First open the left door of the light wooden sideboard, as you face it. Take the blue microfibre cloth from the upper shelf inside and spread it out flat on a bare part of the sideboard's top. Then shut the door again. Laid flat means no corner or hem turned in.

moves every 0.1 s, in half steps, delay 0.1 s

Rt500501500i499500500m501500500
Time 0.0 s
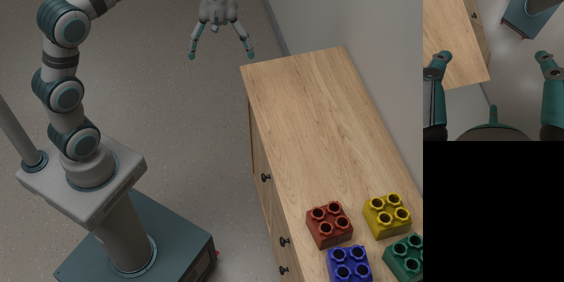C552 R477754544500600500418500557184t500394679i591553679m409553679e388677486

R501504496t500512500i490494500m510494500
R501512488499500498500
R503526474498502493500t500510499i491495499m509495499
R507540460498502491500t500507499i491495499m509495499
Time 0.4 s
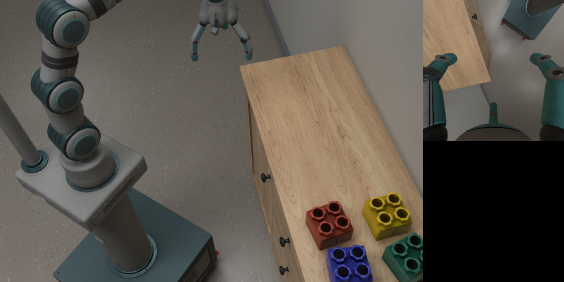C552 R478758540503600499418503558165t500407679i580546679m420546679e386677484

R510554449497504489500t500506500i490494500m510494500
R511564439496504486500t500506500i490494500m510494500
R510570434496504484500t500506500i489494500m511494500
R511570432496504484500t500507500i490494500m510494500
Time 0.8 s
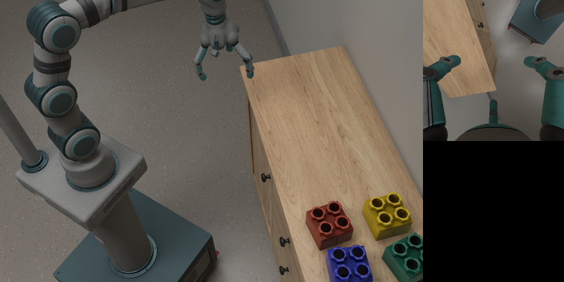C552 R481773526513599496421512560139t500416679i567539679m433539679e381676479

R511570432496504484500t500508500i490494500m510494500
R511570432496504484500t500509500i490494500m511494500
R511570432494504484500t500509500i490494500m510494500
R513572433495504482500t500509500i490494500m510494500
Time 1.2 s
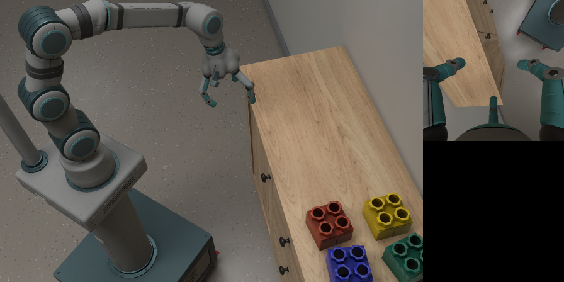C552 R483786513522597493424521561116t500425679i556532679m444532679e378676475

R513572433497504482500t500509500i490494500m510494500
R511570432496504484500t500509500i490494500m510494500
R510572434494504484500t500512500i490494500m510494500
R512572437495504482500t500512500i489494500m511494500
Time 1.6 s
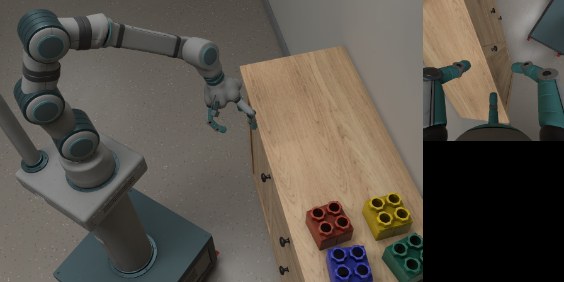C552 R486802498532594489429532563090t500437679i545526679m456525679e378678474

R512574449497504482500t500512500i489494500m511494500
R512576464496504484500t500512500i489494500m511494500
R511580482496504486500t500512500i490494500m510494500
R509584498498504487500t500512500i495497500m505497500
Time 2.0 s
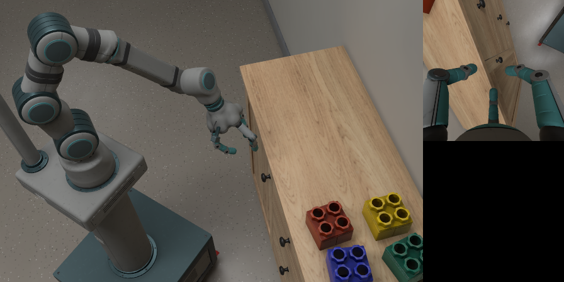C552 R489819490541590485434541564060t500453679i532518679m468518679e384683476

R508586509498502487500t500512500i496498500m504498500
R509586513498502487500i499500500m501500500
R511584513499502487500t500505498i489494496m510494496
R511584513499502487500t500504500i499499500m501499500
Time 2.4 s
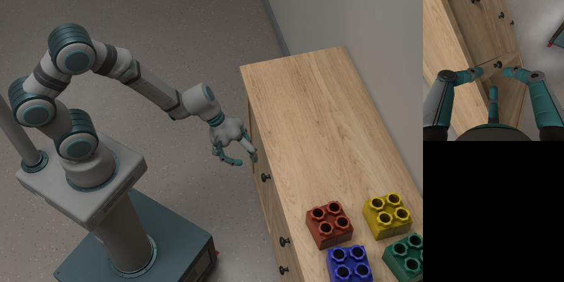C552 R491838492548586482439547564045t500465678i527516678m473516678e391696478

R509578513499502487500t500507498i492495497m508495497
R507568512499500487500t500513495i486492493m514492493
R508550509501500490500t500501500i499500500m501500500
R507532506500500494500t500496502i508505503m492505503e512528503
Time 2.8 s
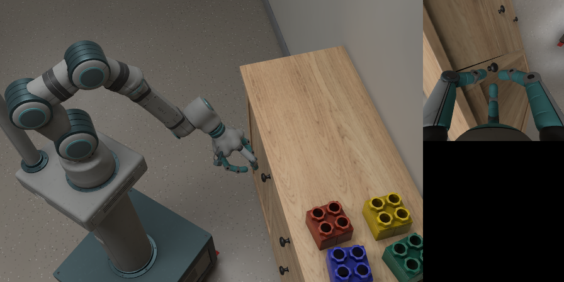C552 R493854494554582480444553564026t500473676i518510675m482510675e394710479

R505514504t500493504m488507505e512512503
Re502504499
R502500501
hold
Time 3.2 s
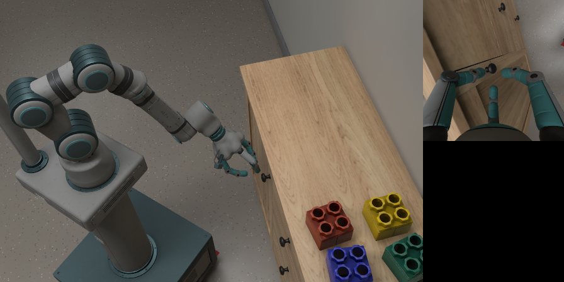C552 R493856494555581480444553564044t500468679i527516678m473516678e396712480

hold
R504504501
R509510498e514506502
R514520496e526512503
R523532494501500498500e534520504
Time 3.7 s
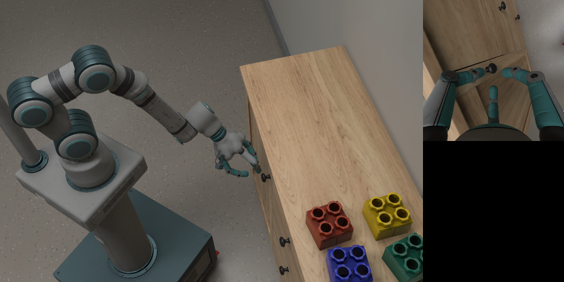C552 R495857494555581480444553564044t500468679i527516678m473516679e399713480

R527538491e541526503
R527538491e541526501
R525532493e539522501
R521528493e531520500
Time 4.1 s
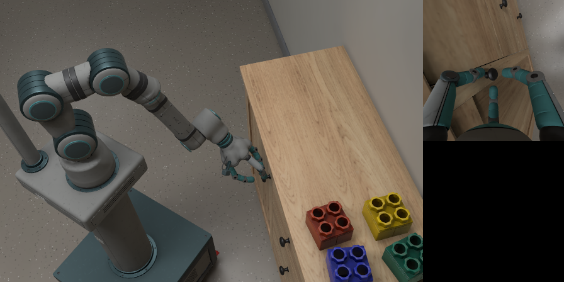C552 R501866492555581480445553564044t500468679i527516678m473516679e408719481

R516520494
R511512497
R506506500
hold
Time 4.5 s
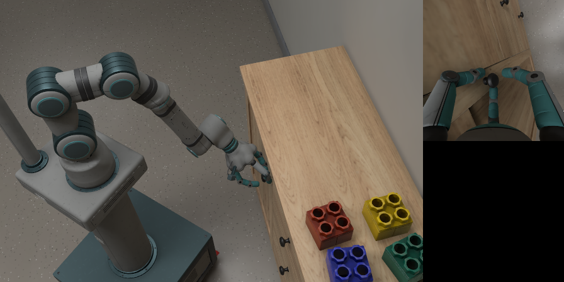C552 R503870491555581480445553564043t500469678i527516678m473516678e411722481

hold
Rt500500501m499499501
Rt500504501i497498501m503497501
hold
Rt500505500i496497500m504497500
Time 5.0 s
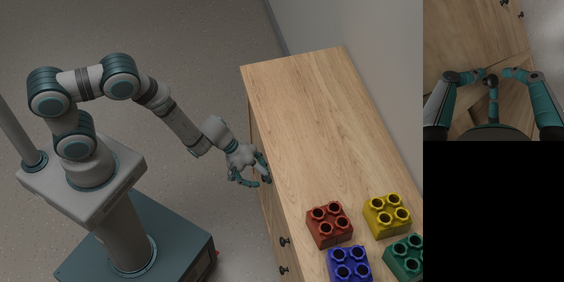C552 R503870491555581480445553564039t500472679i526515679m475515679e411722481

Rt500506500i495497500m505496500
Ri495497500m505496500
R500500500500502500500t500500499i495497500m500499500
Rt500499499i495497499
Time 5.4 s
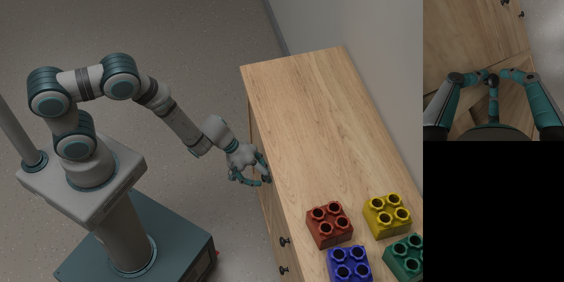C552 R504870491555581480445553564028t500476679i520512679m479513680e411722481

Ri495497500
Ri499499499m501498499
Rt500510496i488493493m514492493
Rt500518491i480488486m523487486
Rt500518491i479488486m524487485
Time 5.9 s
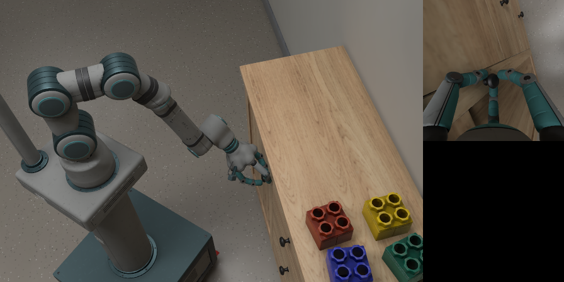C552 R504870491555581480445553565024t500477678i517510678m480511679e411722481

R500498500m521489487
Rt500518490i477486484m523491486
Rt500520489i475484482m525489484
Rt500522487i472482479m528488481
Rm528489481
R490498499501502498500
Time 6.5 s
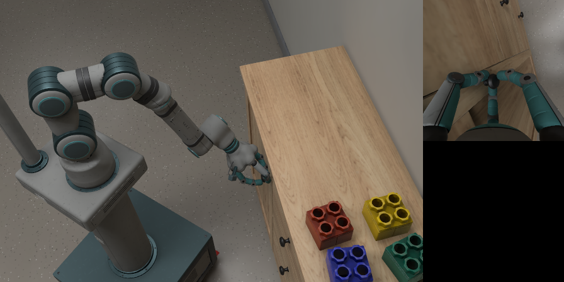C552 R504870491555581480445553564020t500479677i516510678m482508677e411722481

R475498499501506498500
R457498498501512498500
R438498497500516500500
R419498500500520500500i473482479m528491481
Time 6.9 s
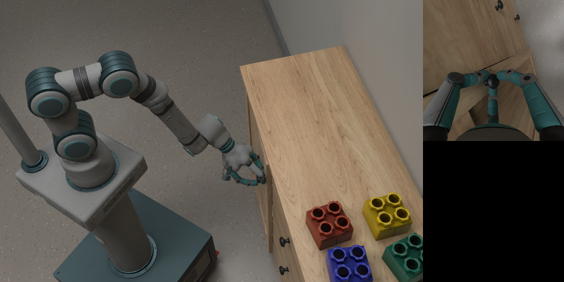C552 R496870490553581476450553569020t500479677i516510677m482508677e409720483

R403498504501524498500
R395498510501528498500
R398498517500528500500
R400498522500528500500
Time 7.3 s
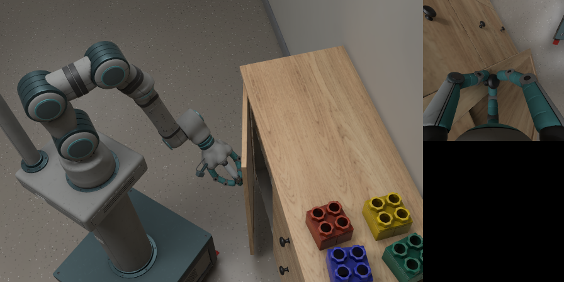C552 R474870492547581466465553577019t500479677i516509677m483508677e402715489

R401500526501528498500m528492482
R403500533501526498500i473481479m528493482
R406500538500526500500
R407500542498528499500
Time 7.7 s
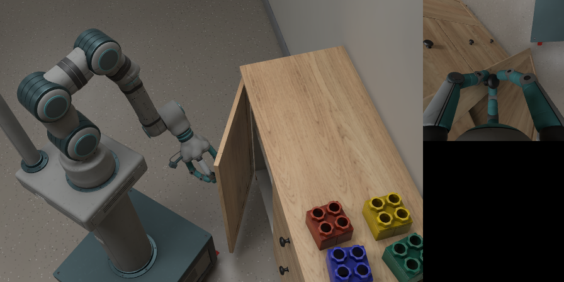C552 R450870499538581456484552584019t500479677i517509677m483507677e395712500

R410500547498528499500
R412500552500526500500
R413500556500526500500i474481480m528494483
R416500561500528500500
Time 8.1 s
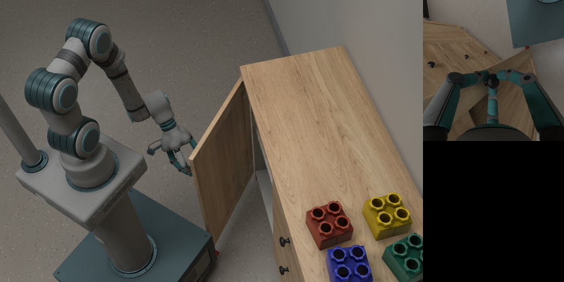C552 R432870508530581450499553585019t500479677i517509677m483507677e386712513

R421500567500528500500
R428500565499526502500m529495483
R439500562499522502500
R449500554498518499500
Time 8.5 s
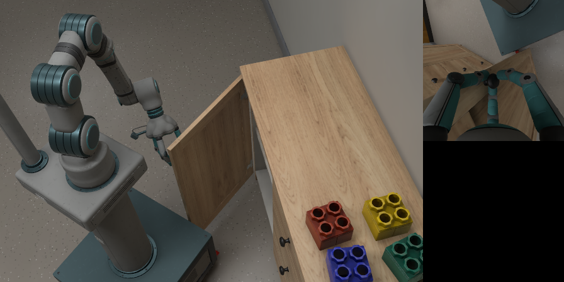C552 R416870521519582446516552584019t500479677i517509677m484507677e379714522

R460500547498516499500
R471500537499512502500
R480500528499508502500m528497483
R489500518498504499500
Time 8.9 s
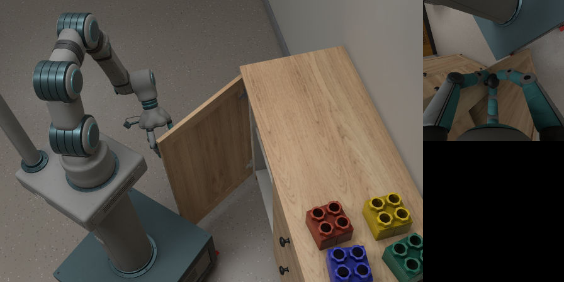C552 R409870529514582444524552582019t500479677i517508677m484507677e376716525

R495500509498502499500
hold
hold
R500500500500500500500
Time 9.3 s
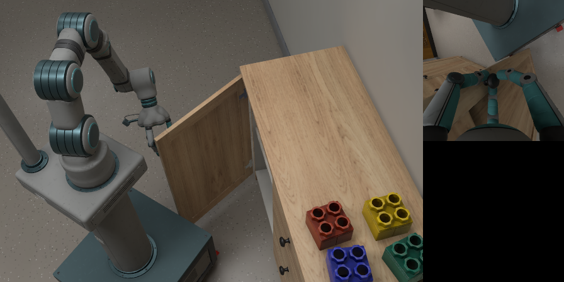C552 R408870530513582444525552582019t500479677i517508677m484507677e376717526

Ri474480480m528498484
hold
hold
R500500500500500500500
hold
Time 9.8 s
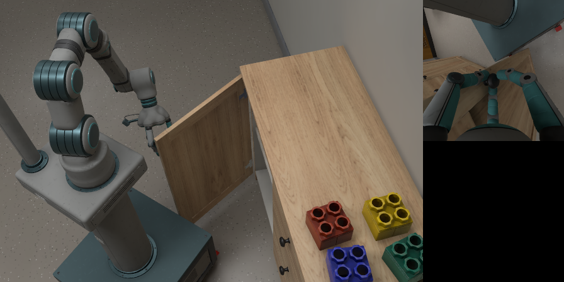C552 R408870530512583445525551582019t500479677i517508677m484507677e376716525

hold
Ri474480479m528499484
Rt500519489i475482482m524495486
Rt500509496i489491493m511498495
Rt500499500i500500501m499500500
Rt500498500i502501500m498502500
Rt500496500i504502500m496503500
Rt500492500i509506500m491508500
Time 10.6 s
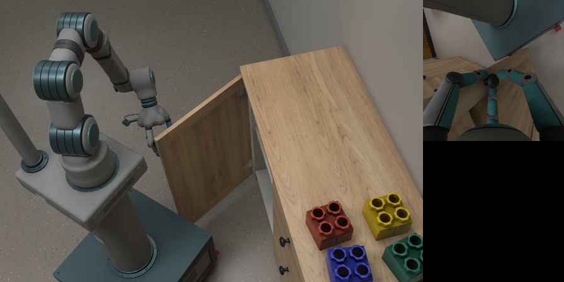C552 R408870529513582445525551582025t500475678i520510678m482507677e376716525

Rt500490501i510507501m489510501
Rt500490501i506505501m488511501
Rm489513502
R502488515500498500500t500501500m489513502
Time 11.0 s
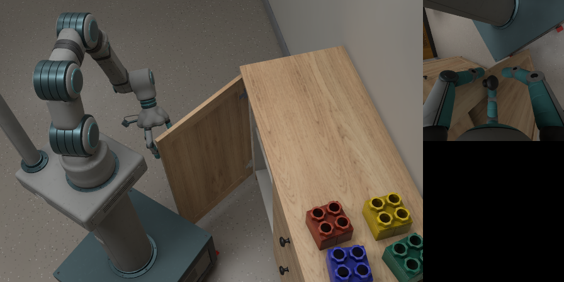C552 R407870529513582444525552582044t500464679i528516678m475511677e376716526

R503474526499494502500m489514503
R501450534502488507500t500504500m496506501
R501426542507482510500m503497500
R508410546511474513500m505494500
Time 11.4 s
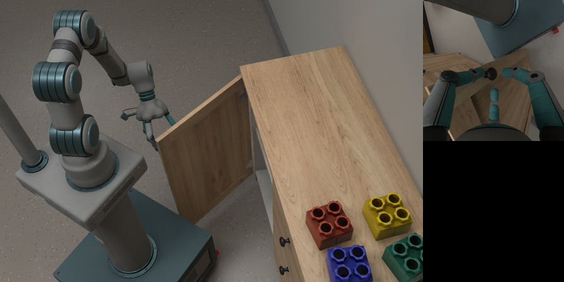C552 R408860536514584448515550585049t500468679i528516678m468521679e375709521

R520404541510464515500m505495500
R535404529508458515500m503497500
R549410518508454515500t500497500i503502500m499500500
R564424502509450513500t500494500i505503500m495502500
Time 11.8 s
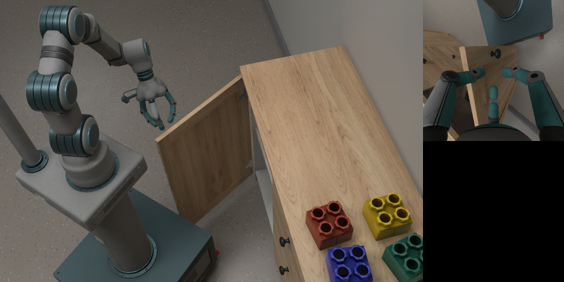C552 R417837544519591462477541588046t500467679i529517678m471517679e375695506

R579440487507448510500t500497500i502501500m498501500
R588460475504446509500t500490500i508505500m492505500
R594476468502446509500t500498500i502501500m498501500
R598496463498446506500t500487500i512507500m488507500
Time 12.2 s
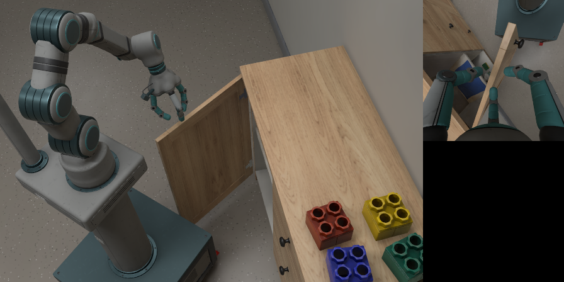C552 R437829538524594475440534572060t500460679i534520679m466520679e377689492

R598516461497446503500t500493500i506503500m494503500
R594538462494448500500t500487500i512507500m488507500
R590554467490448499500t500485500i514508500m486508500
R586568475487452496500
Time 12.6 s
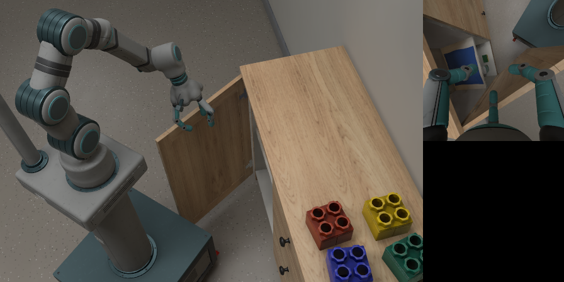C552 R456837531529594480418535545087t500446679i546527679m454527679e384691493

R581576479483456493500
R577582484483462493500
R574586488484468491500
R573588492484472489500
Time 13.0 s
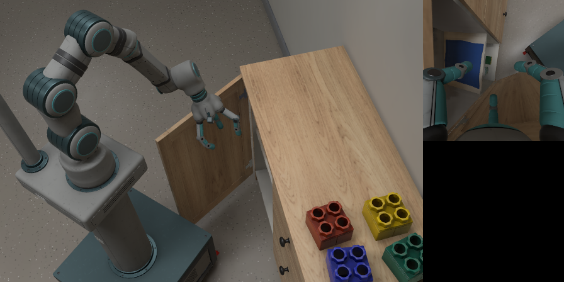C552 R474854527538590477410542515103t500438679i553531679m447531679e398703502

R574590496487476488500
R575588500492482485500
R574588502494484484500
R573588506499486483500
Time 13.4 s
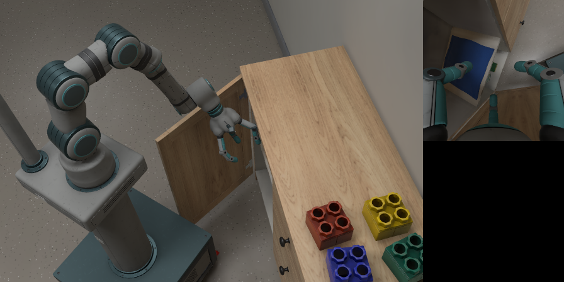C552 R491872527549584475413549497104t500438679i553531679m447531679e411722507

R573590508502488480500
R568588511505490481500
R561584511507490481500
R549566510509492484500
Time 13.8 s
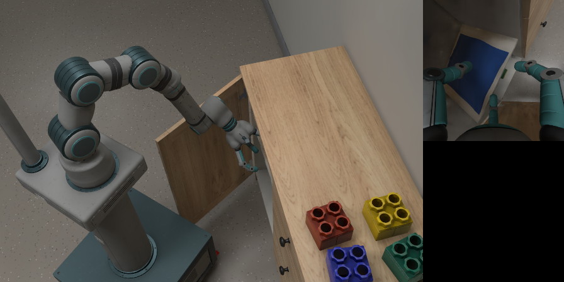C552 R508892529562576481421561491104t500438679i553531679m447531679e420744506

R530548504507494490500e505564481
R515526504506496493500e500538485
R504512501
hold
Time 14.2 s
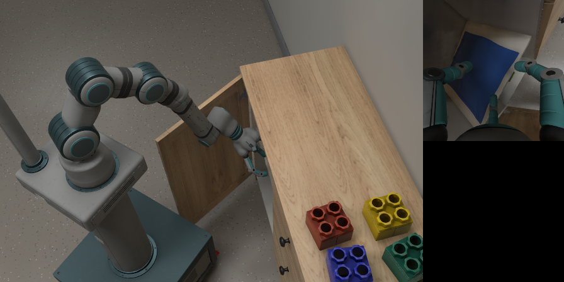C552 R512897530565574484424564491104t500438679i553531679m447531679e421753504

hold
hold
hold
R504508501504500501500
R512516501506498502500
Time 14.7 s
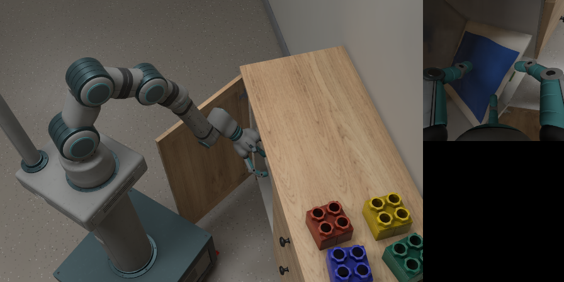C552 R512897530565574485424565492104t500438679i553531679m447531679e421753503

R522528502509494505500
R530538502513492506500
R534544504515492506500
R534548504515492506500
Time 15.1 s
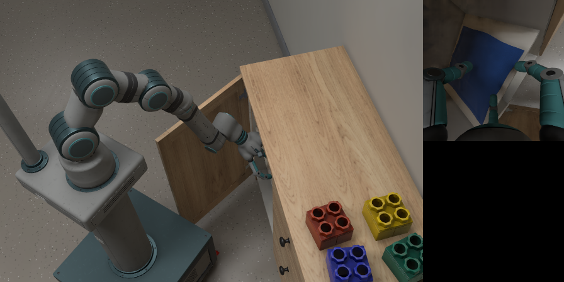C552 R517904531563577493422562493104t500438679i553531679m447531679e425761499

R532544503513492504500
R525538501510494503500
R516528501508496502500
R510518501506496502500
